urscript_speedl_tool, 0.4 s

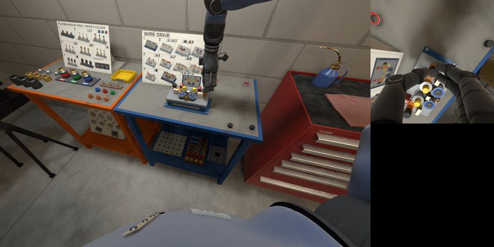R 109 422 596, 0 100 0, 18 0 -98, 15, tips 0 -18 177, 15 17 179, -15 22 180. Base. Camera 536, 0 77 63, 100 0 0

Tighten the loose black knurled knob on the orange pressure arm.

speedl(in_tool([0.007, 0.006, -0.001, 0.00, -0.01, 1.80]), a=5)
rq_move(255)
set_thumb([0.000, 0.000, 0.000])
set_index([0.000, 0.000, 0.000])
set_middle([0.000, -0.013, -0.003])
set_base([0.000, -0.001, -0.003])
